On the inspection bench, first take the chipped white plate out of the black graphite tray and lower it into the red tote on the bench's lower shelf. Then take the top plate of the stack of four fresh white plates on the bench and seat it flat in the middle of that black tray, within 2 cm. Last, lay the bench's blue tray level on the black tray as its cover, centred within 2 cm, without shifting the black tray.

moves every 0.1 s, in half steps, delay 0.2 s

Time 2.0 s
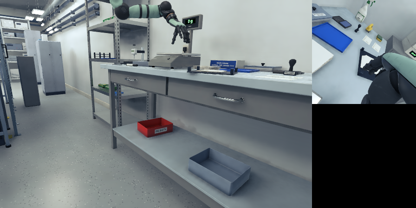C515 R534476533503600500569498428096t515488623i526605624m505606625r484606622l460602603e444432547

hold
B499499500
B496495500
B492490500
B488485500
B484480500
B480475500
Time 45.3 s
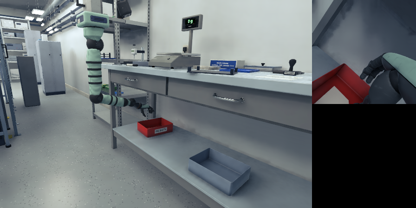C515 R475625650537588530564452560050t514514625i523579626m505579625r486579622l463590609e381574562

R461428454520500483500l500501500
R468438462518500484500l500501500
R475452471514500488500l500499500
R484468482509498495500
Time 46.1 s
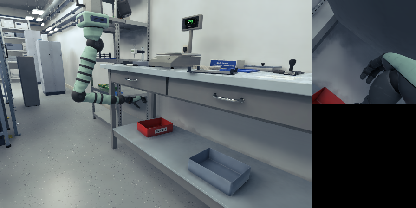C515 R465605638549575545555433550050t514514625i523579626m505579625r486579622l464584610e362568551

Rl500499499
Rl500502499
R501500502l500502499
Rl500502498
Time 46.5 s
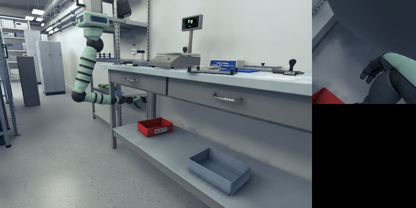C515 R465605638550574545555433550050t514514625i523579626m505579625r486579622l465579612e362568551

Rl500501498
hold
hold
hold
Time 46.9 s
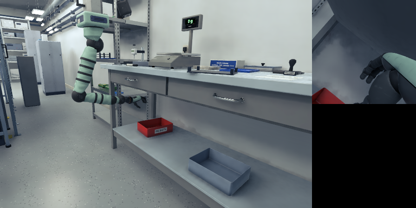C515 R465605639550574545555433550050t514514625i523579626m505579625r486579622l465580610e363569551

B498496500
B494489500
R503500495 B491483500
R502500493 B488477500
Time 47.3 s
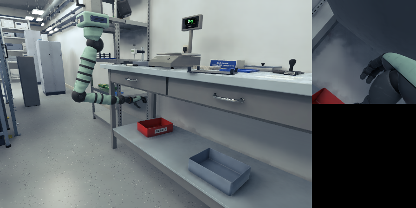C515 R466605637550574545555433550050t514514625i523579626m505579625r486579622l465580610e363569548

B485472500
B482467500
B479462500
B476457500
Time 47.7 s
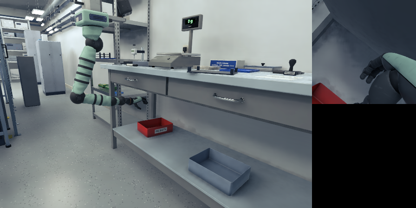C515 R469605621550574545555433550050t514514625i523579626m505579625r486579622l465580610e366569535

B474453500
B473450500
B471447500
B470444500
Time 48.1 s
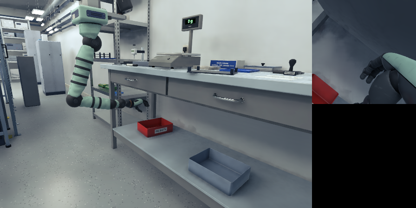C515 R474605597550574545555433550050t514514625i523579626m505579625r486579622l465580610e371569512

B468441500
B467439500
B466438500
B466438500
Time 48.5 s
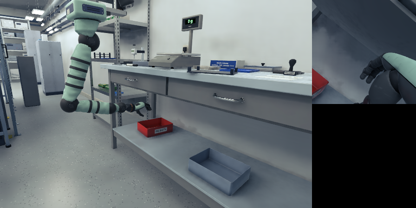C515 R480605571550574544555433550050t514514625i523579626m505579625r486579622l465580610e377569483

B466437500
B467438500
B467439500
B467440500
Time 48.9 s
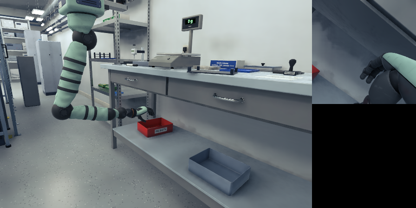C515 R486605540550574544555433550050t514514625i523579626m505579625r486579622l465580610e383569452

B468442500
B470445500
B472448500
B474451500
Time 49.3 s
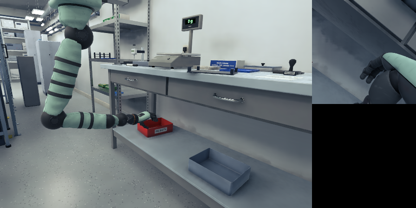C515 R493605508550574545555433550050t514514625i523579626m505579625r486579622l465580610e389569424

B476455500
B478460500
B481465500
B484470500
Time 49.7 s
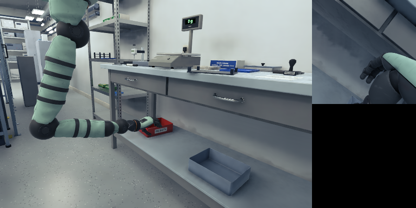C515 R497605488550574545555433550050t514514625i523579626m505579625r486579622l465580610e394569401

B486475500
B489480500
B492486500
B496492500
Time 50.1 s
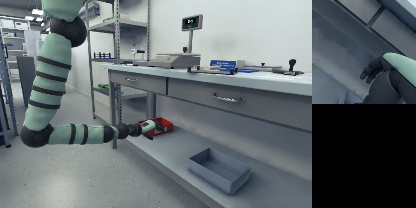C515 R500605475550574545555433550050t514514625i523579626m505579625r486579622l465580610e397569388

hold
hold
hold
hold
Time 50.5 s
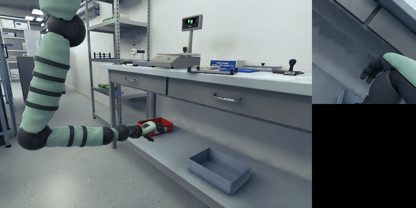C515 R500605474550574545555433550050t514514625i523579626m505579625r486579622l465580610e397569386

hold
hold
hold
hold
R500496500
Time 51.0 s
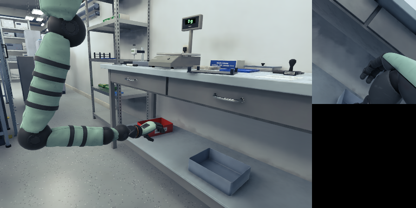C515 R500605474550574545555433550050t514514625i523579626m505579625r486579622l465580610e397569386

R500490500e500490500
R500482500e500480500
R500476500e500474500
R500472500e500470500
R500466500e500464500
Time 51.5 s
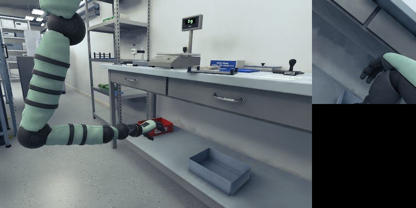C515 R500601474550574545555433550050t514514625i523579626m505579625r486579622l465580610e397565386

R500460500e500460500
R500454500e500458500
R500448500e499458498
R500452500e499460498
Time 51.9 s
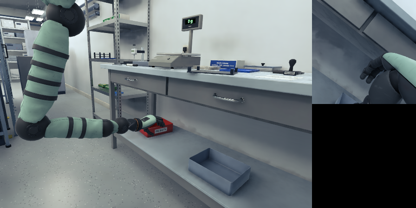C515 R500592474550574545555433550050t514514625i523579626m505579625r486579622l465580610e397556386

R500460500e500460500
R500460500e500460500
R500462500e500460500
R500462500e500460500
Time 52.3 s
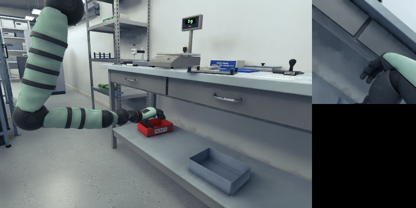C515 R500582474550574545555433550050t514514625i523579626m505579625r486579622l465580610e397547386

R500460500e500460500
R500458500e500460500
R500460500e500460500
R500462500e500460500
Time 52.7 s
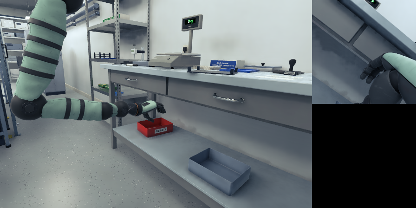C515 R500573474550574545555433550050t514514625i523579626m505579625r486579622l465580610e397538386

R500460500e500460500
R500460500e500460500
R500462500e500460500
R500462500e500460500
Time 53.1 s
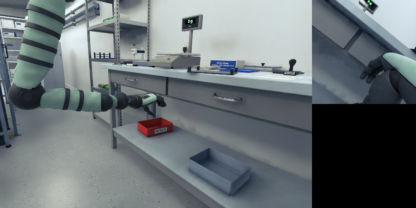C515 R500564474550574545555433550050t514514625i523579626m505579625r486579622l465580610e397530386

R500458500e500460500
R500458500e500460500
R500460500e500460500
R500462500e500460500
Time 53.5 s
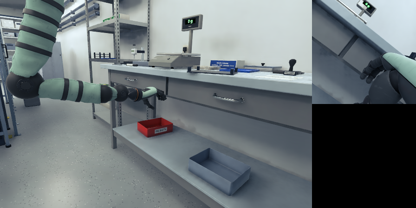C515 R500555474550574545555433550050t514514625i523579626m505579625r486579622l465580610e397521386

R500462500e500460500
R500462500e500460500
R500458500e500460500
R500458500e500460500
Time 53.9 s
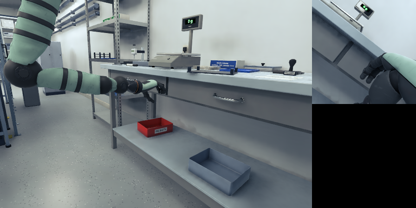C515 R500548474550574545555433550050t514514625i523579626m505579625r486579622l465580610e397512386

R500462500e500460500
R500460500e500460500
R500460500e500460500
R500460500e500460500
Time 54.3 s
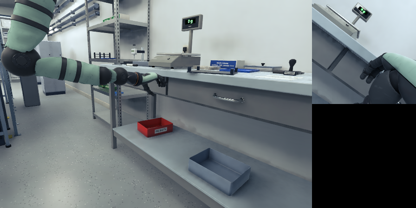C515 R500539474550574545555433550050t514514625i523579626m505579625r486579622l465580610e397503386

R500460500e500460500
R500460500e500460500
R500460500e500460500
R500462500e500460500
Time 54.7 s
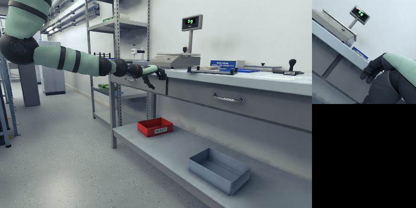C515 R500528474550574545555433550050t514514625i523579626m505579625r486579622l465580610e397494386

R500460500e500460500
R500460500e500460500
R500460500e500460500
R500460500e500460500
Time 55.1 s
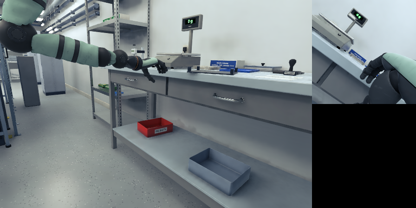C515 R500520474550574545555433550050t514514625i523579626m505579625r486579622l465580610e397485386

R500460500e500460500
R500462500e500460500
R500464500e500460500
R500470500e501460502
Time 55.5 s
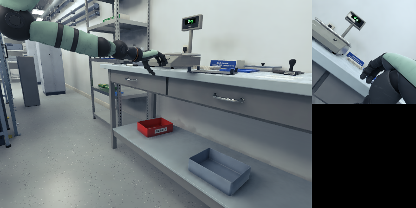C515 R500511474550574545555433550050t514514625i523579626m505579625r486579622l465580610e397476386

R500476500e501468502
R500482500e500478500
R500488500e500490500
hold
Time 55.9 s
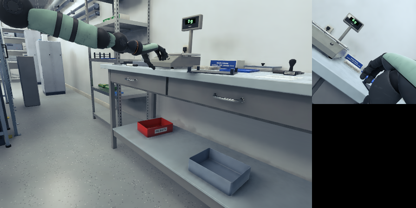C515 R500506474550574545555433550050t514514625i523579626m505579625r486579622l465580610e397469386

hold
hold
hold
R500494500e500492500
R500484500e500482500
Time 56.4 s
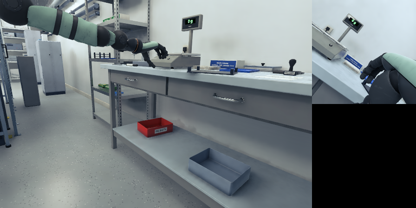C515 R500505474550574545555433550050t514514625i523579626m505579625r486579622l465580610e397469386

R500472500e500472500
R500462500e500464500
R500454500e500460500
R500450500e499460498
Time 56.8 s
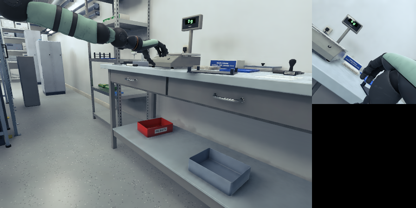C515 R500499474550574545555433550050t514514625i523579626m505579625r486579622l465580610e397463386

R500454500e499460498
R500460500e500460500
R500460500e500460500
R500458500e500460500
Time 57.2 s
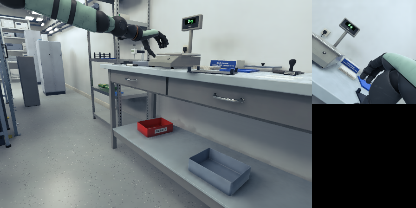C515 R500490474550574545555433550050t514514625i523579626m505579625r486579622l465580610e397454386

R500462500e500460500
R500462500e500460500
R500458500e500460500
R500460500e500460500
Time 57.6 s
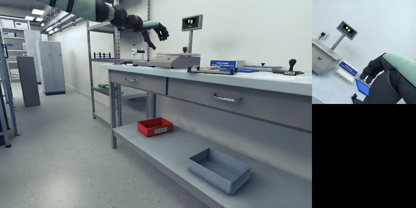C515 R500480474550574545555433550050t514514625i523579626m505579625r486579622l465580610e397445386

R500462500e500460500
R500462500e500460500
R500458500e500460500
R500460500e500460500
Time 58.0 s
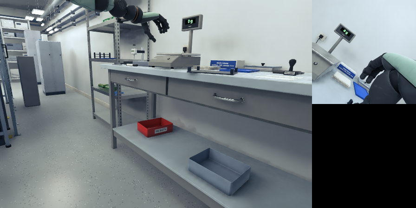C515 R500471474550574545555433550050t514514625i523579626m505579625r486579622l465580610e397436386

R500462500e500460500
R500460500e500460500
R500458500e500460500
R500464500e500460500
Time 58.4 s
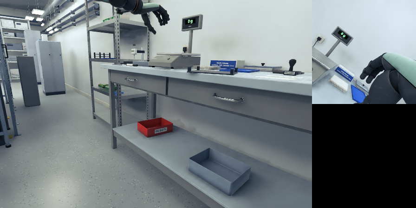C515 R500462474550574545555433550050t514514625i523579626m505579625r486579622l465580610e397427386

R500476500e501462502
R500486500e501476502
hold
hold
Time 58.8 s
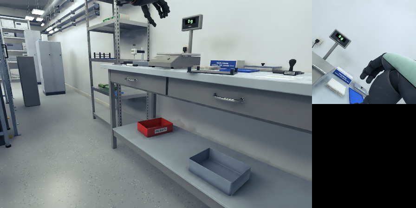C515 R500456474550574545555433550050t514514625i523579626m505579625r486579622l465580610e397420386

hold
B505500500
B515500500
B527500500
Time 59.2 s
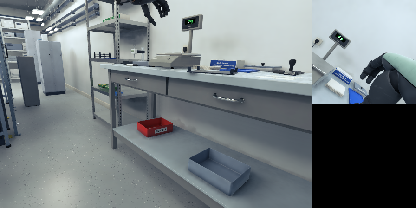C515 R500456474550574545555433550050t514514625i523579626m505579625r486579622l465580610e398420387

B538500500
B548500500
B555500500
B560499500
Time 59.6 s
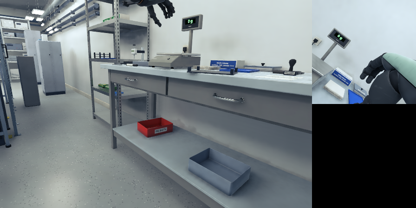C515 R510456482550574545555433550050t514514625i523579626m505579625r486579622l465580610e410420397

B563499500
B564500500
B563500500
R500500500 B560500500
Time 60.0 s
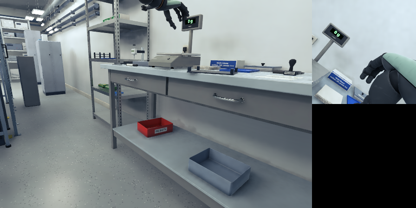C515 R534456502550574545555433550050t514514625i523579626m505579625r486579622l465580610e431420415

B555499500
B547499500
B538500500
B528500500
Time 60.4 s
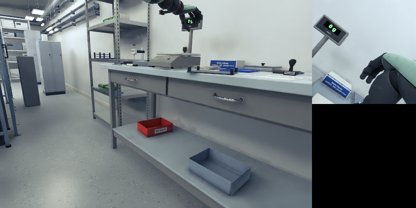C515 R551456517550574545555433550050t514514625i523579626m505579625r486579622l465580610e450420430

B517500500
B507500500
hold
hold
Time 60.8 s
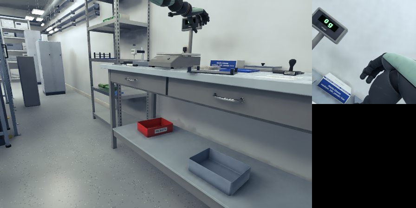C515 R559456524550574545555433550050t514514625i523579626m505579625r486579622l465580610e457420436

hold
hold
R503498503
R514490517497500503500t501497500i500504500m500504500r500504500l499503500
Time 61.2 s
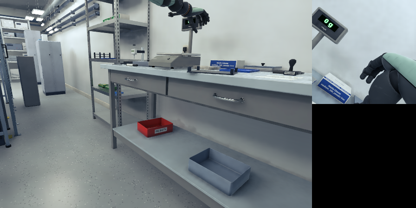C515 R559456523550574545555433550050t514514625i523579626m505579625r486579622l465580610e456420436

R527486535494500508500t501493500i501507500m500507500r499507500l499505500
R539496551491500511500t500490500i501510500m500510500r499510500l499506500
R541520554488500513500t500489500i501511500m500511500r499511500l498510498
R535552544486500515500t500488500i501511500m500511500r499511500l498510497
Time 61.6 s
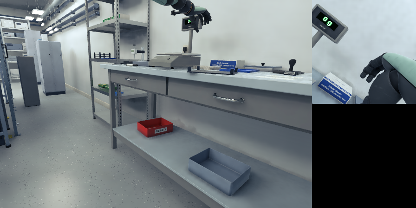C515 R564455530546579541558438553062t515508625i524585626m505586625r486586622l464585610e464423439

R523578530486500515500t500488500i501511500m500511500r499511500l498510496
R518590524488500513500t500489499i501511499m500511500r499511500l498509496
R518590524489500512500t500490498i501510498m500511500r499511499l498509496
R517586523489500512500t500490496i501510496m500511497r499511497
